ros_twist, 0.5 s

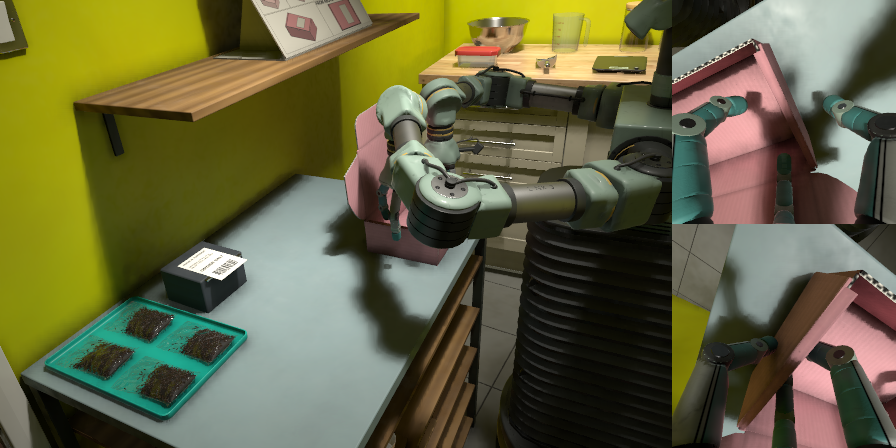R 458 25 840, 0 0 -100, 1 100 0, 7, tips 0 -16 145, 8 5 142, -7 5 142. L 459 250 883, 0 0 -100, -10 99 0, 85, tips 0 52 146, 43 -25 146, -43 -25 147. Base. Camera 87 1147 1413, 45 -75 -48, -88 -47 -8

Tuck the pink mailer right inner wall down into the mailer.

right_twist: {linear: {x: 0.000, y: 0.000, z: 0.000}, angular: {x: 0.00, y: 0.00, z: 0.00}}
right_gripper: {position: 0.000}
right_thumb: {thumb_x: 0.000, thumb_y: 0.000, thumb_z: 0.000}
right_index: {index_x: 0.000, index_y: 0.000, index_z: 0.000}
right_middle: {middle_x: 0.000, middle_y: 0.000, middle_z: 0.000}
left_twist: {linear: {x: -0.067, y: -0.057, z: 0.080}, angular: {x: -0.34, y: -0.22, z: -0.04}}
left_gripper: {position: 0.088}
left_thumb: {thumb_x: 0.000, thumb_y: -0.002, thumb_z: 0.002}
left_index: {index_x: 0.000, index_y: 0.000, index_z: 0.000}
left_middle: {middle_x: 0.000, middle_y: 0.000, middle_z: 0.000}
cmd_vel: {linear: {x: 0.000, y: 0.000}, angular: {z: 0.000}}
